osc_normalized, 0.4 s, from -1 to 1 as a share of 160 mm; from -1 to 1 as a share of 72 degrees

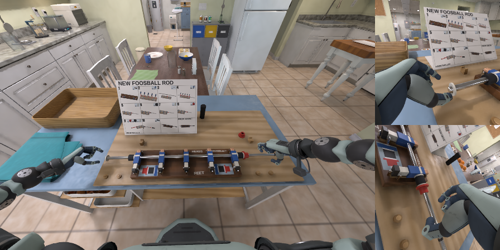R 386 -340 933, -1 0 -100, 86 50 -1, 24, tips 14 14 91, 14 65 92, 5 36 62, -8 34 55. L 420 393 901, 14 -80 -58, -98 -3 -19, 22, tips 12 -15 104, 13 -64 105, 5 -37 58, -9 -34 52. Base. Camera 132 -1 1411, 68 -2 -73, -2 -100 0

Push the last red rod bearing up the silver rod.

[0.000, 0.000, 0.000, 0.000, 0.000, 0.000, 0.40, 0.000, 0.000, 0.000, 0.000, 0.000, 0.000, 0.000, 0.000, 0.000, 0.000, 0.000, 0.000, -0.001, 0.031, 0.055, 0.000, 0.000, 0.000, 0.41, 0.000, 0.000, 0.000, 0.000, 0.000, 0.000, 0.000, 0.000, 0.009, 0.000, 0.002, 0.010, 0.000, 0.000, 0.000]
